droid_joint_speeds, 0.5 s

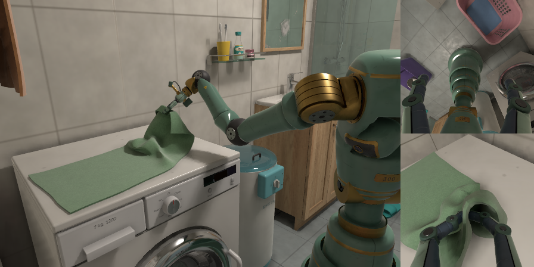R joints 141 144 -24 77 -139 100 -128, -244 -598 984, 20 -77 -61, -98 -18 -9, 1, tips 0 -7 95, 0 5 94. L joints 100 18 -69 101 -82 111 -4, 358 -4 1022, 0 0 -100, 0 -100 0, 83, tips 0 50 96, 0 -49 97. Torso joints 311. Camera 711 -394 1204, -95 -8 -30, -7 100 -3

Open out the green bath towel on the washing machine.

[0.20, 0.11, -0.02, 0.14, -0.02, 0.02, -0.05, 1.00, 0.000, 0.000, 0.000, 0.000, 0.000, 0.000, 0.00, 0.00, 0.00, 0.00, 0.00, 0.00, 0.00, 0.00, 0.000, 0.000, 0.000, 0.000, 0.000, 0.000, -0.001]
